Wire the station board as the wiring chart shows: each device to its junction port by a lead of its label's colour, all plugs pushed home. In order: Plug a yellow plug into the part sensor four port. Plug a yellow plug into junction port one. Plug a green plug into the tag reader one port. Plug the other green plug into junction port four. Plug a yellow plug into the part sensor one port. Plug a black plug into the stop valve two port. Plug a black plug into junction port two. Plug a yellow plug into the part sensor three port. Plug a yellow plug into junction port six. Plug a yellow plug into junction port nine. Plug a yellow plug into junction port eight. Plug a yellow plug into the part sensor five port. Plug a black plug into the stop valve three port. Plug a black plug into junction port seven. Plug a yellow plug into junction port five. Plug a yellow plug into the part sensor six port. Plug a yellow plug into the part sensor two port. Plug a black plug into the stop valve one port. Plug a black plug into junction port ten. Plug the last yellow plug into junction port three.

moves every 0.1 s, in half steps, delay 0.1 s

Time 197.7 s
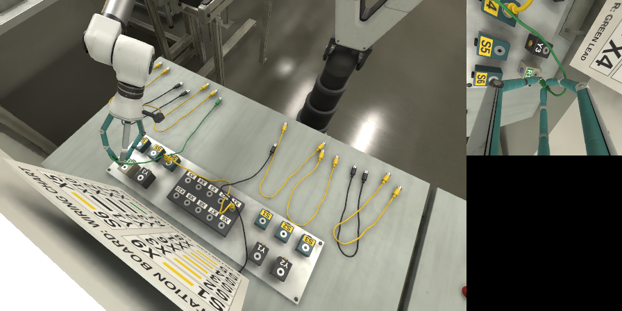C563 R411646324462579452450438439018t500478699i509505700m487506701e448564444

hold
R504498500
R504500498506498499500
R504504498510494497500
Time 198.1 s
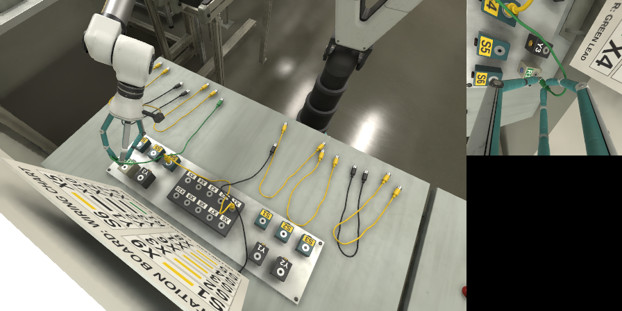C563 R411646324462579452450438439018t500478699i509505700m487506701e448564444

R504504498
R502506500
R504504502
R504504502
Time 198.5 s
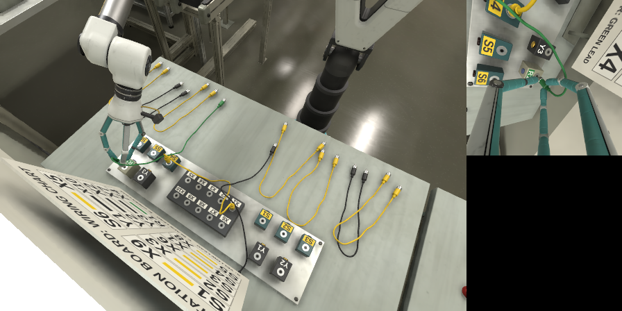C563 R411647323464581455451442435018t500478699i509505700m487506701e448564442

hold
R504502500
hold
hold
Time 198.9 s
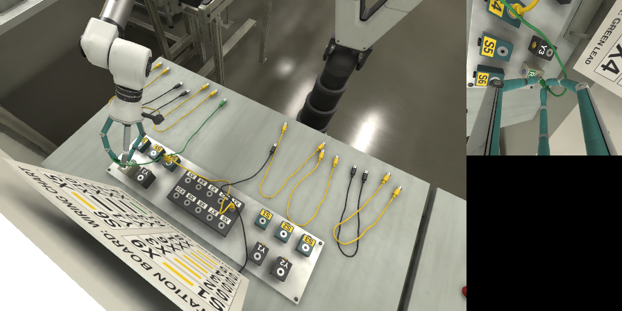C563 R411648323464581454451442435018t500478699i509505700m487506701e448564442

R504498502
R504500502
hold
R504500500
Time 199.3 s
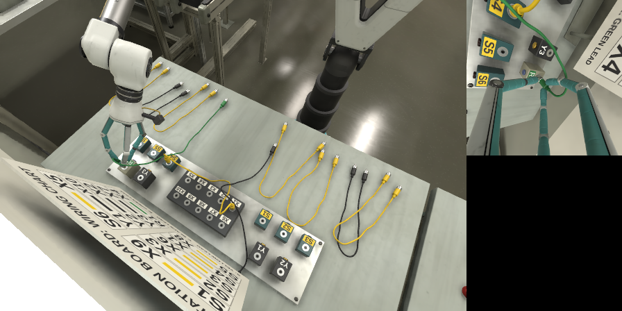C563 R412648323464581455451442435018t500478699i509505700m487506701e448564442

R502500500
hold
R502500500
hold
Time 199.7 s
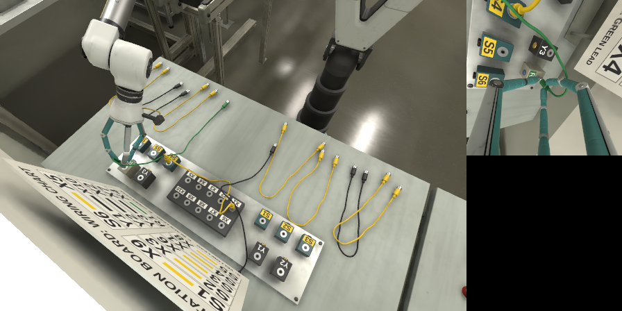C563 R411649323464581454451442435018t500478699i509505700m487506701e448565442

hold
hold
hold
hold
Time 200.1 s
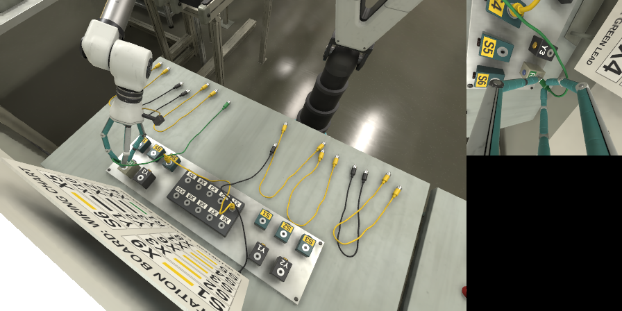C563 R411649323464581454451442435019t500478699i509505700m487507701e448565442

hold
hold
hold
hold
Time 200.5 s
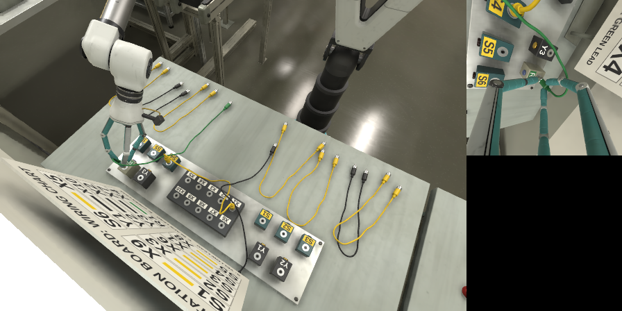C563 R411649323464581454451442435019t500478699i509505700m487507701e448565442

hold
hold
hold
hold
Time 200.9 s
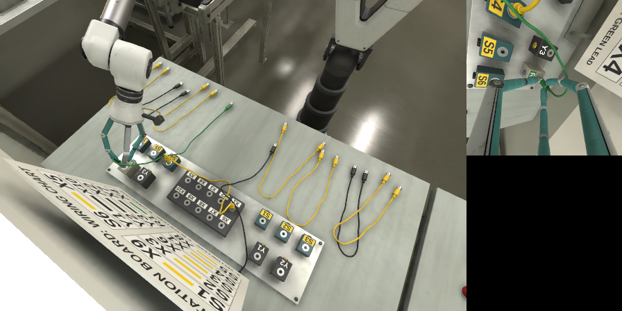C563 R411649323464581454451442435019t500478699i509505700m487507701e448565442

hold
hold
hold
hold
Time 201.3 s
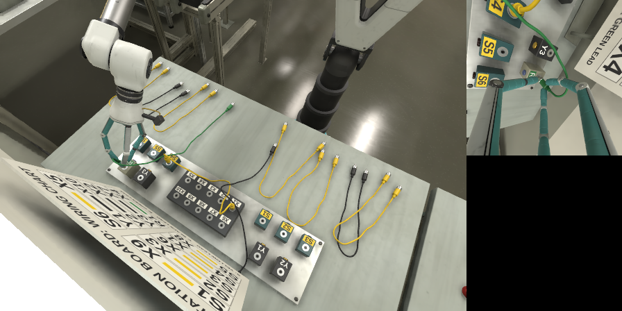C563 R411649323464581454451442435019t500478699i509505700m487507701e448565442

hold
hold
hold
hold
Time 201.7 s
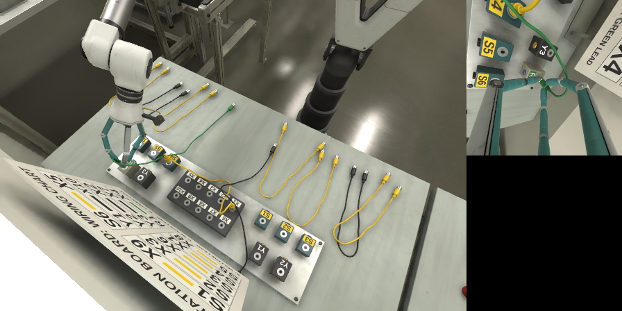C563 R411649323464581454451442435019t500478699i509505700m487507701e448565442

hold
hold
hold
hold
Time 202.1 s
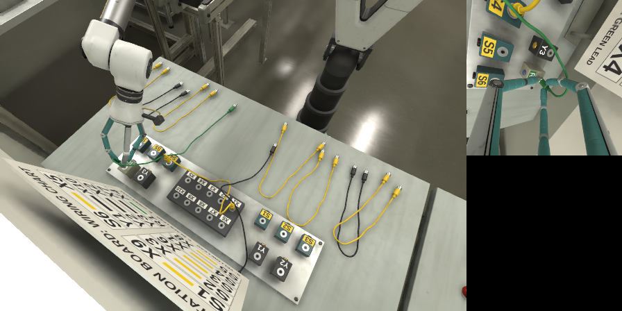C563 R411649323464581454451442435019t500478699i509505700m487507701e448565442

hold
hold
hold
hold
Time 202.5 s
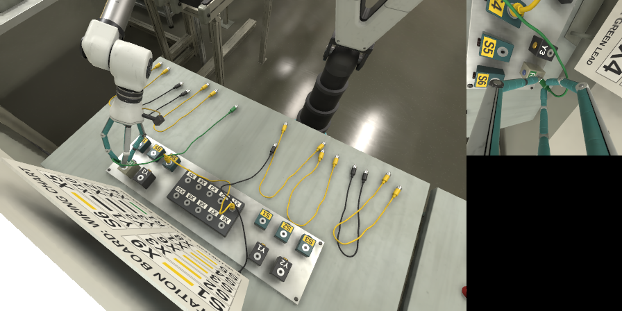C563 R411649323464581454451442435019t500478699i509505700m487507701e448565442

hold
hold
hold
hold
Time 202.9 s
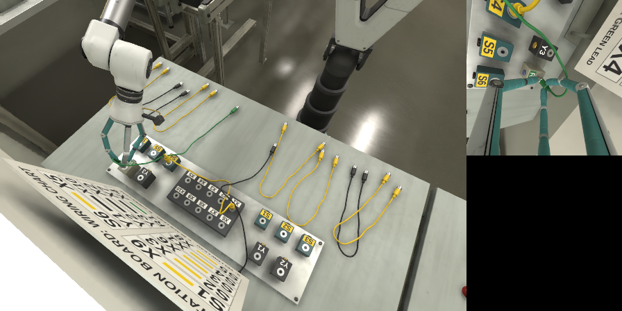C563 R411649323464581454451442435019t500478699i509505700m487507701e448565442

hold
hold
hold
hold
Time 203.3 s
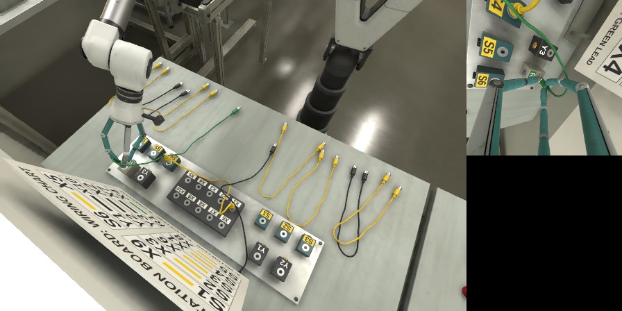C563 R411649323464581454451442435019t500478699i509505700m487507701e448565442

Rt500508500i491495496m508497499
Ri487492494m515493495
Ri487493495
Rt500502500i489498497
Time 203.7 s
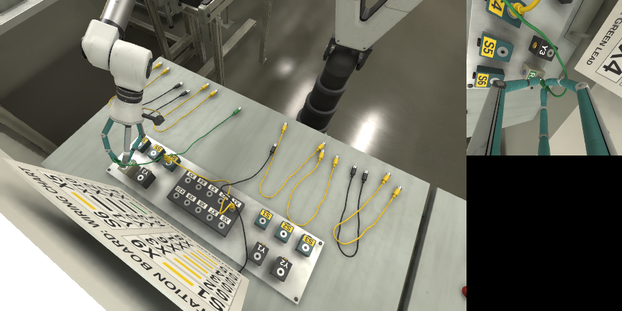C563 R411649323464581454451442435013t500485699i508502699m487506701e448565442

Ri489502498m513495495
Rm513494495
hold
hold
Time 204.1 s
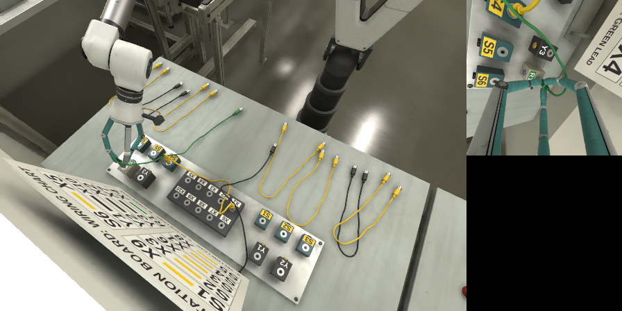C563 R411649323464581454451442435011t500487699i509501699m487505701e448565442

hold
hold
hold
hold
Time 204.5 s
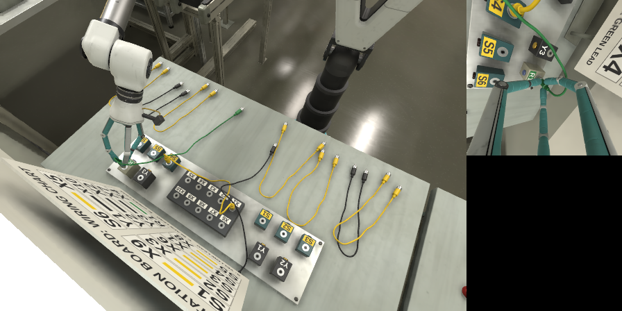C563 R411649323464581454451442435011t500487699i509501699m487505701e448565442

hold
R504502500
R504504500
R504506502
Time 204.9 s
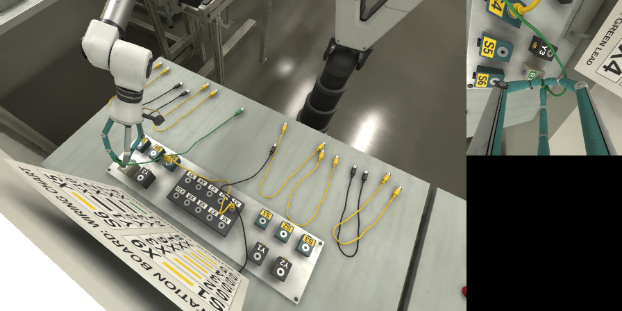C563 R411649323464581454451442435011t500487699i509501699m487505701e448565442

R502506502
R502508502
R504510500
R504510500
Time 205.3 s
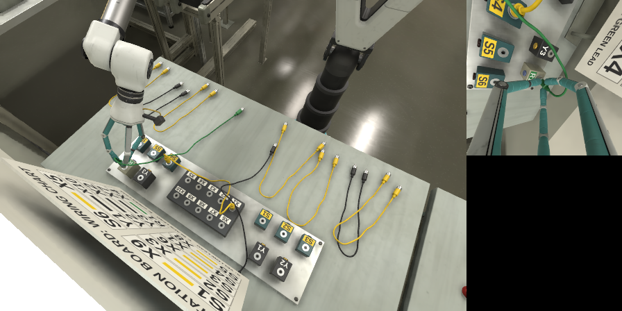C563 R411649323464581454451442436011t500487699i509502699m487505701e448565442

hold
hold
hold
hold
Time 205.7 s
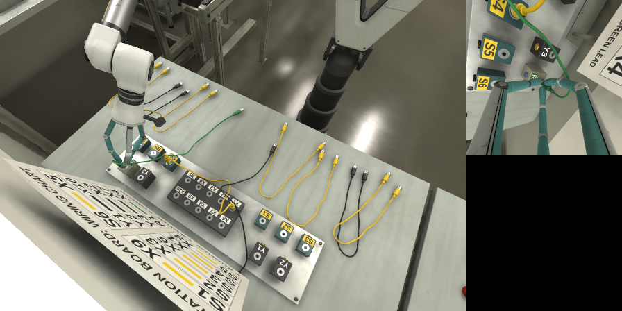C563 R412651324464581454451442435009t500487699i507503699m489502699e448565441

hold
R502502500
R502504498
R502506498
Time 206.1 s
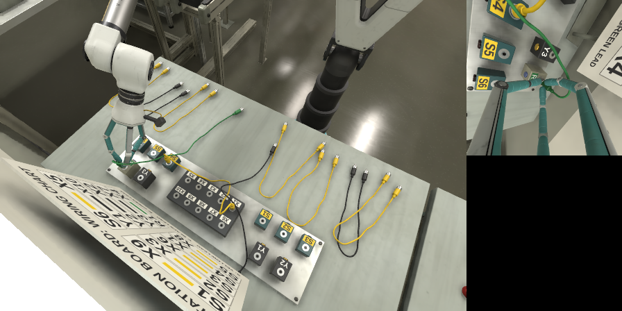C563 R412651324464581454451442435009t500487699i507503699m489502699e448565441

R502508498
R502510498
R500510498
hold
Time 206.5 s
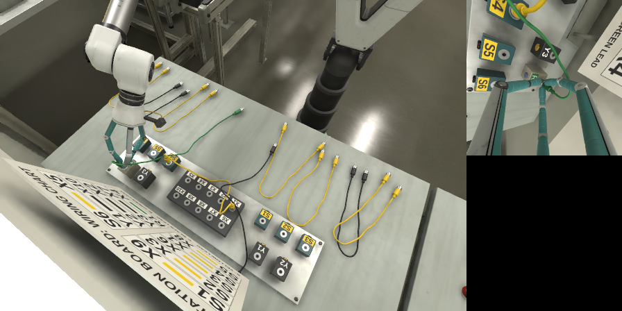C563 R412652323464581454450442436009t500487699i507503699m489501699e448565441

hold
R502502498
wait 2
Rt500498500i507504500m493504500
Ri506503498
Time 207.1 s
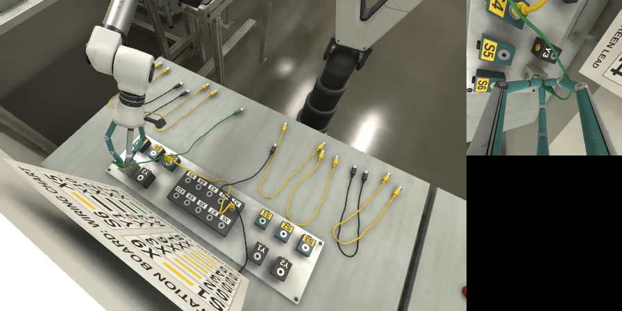C563 R411652323464581454450442436009t500487699i507503699m489501699e448566441

Rm493504499
Ri505503500m497502500
Ri502502502m502502501
Rm504502501
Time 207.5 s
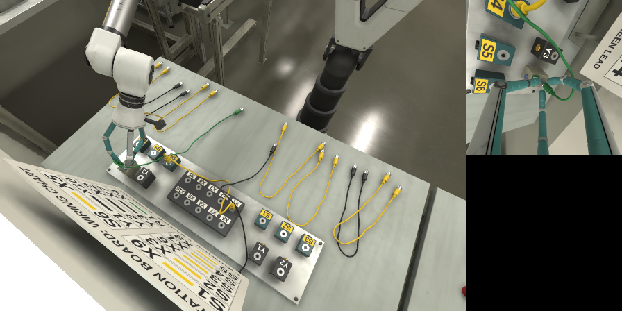C563 R411653323464581455450442435020t500485699i514507698m482505698e448566440

Ri499500501
hold
Rm501500500
hold
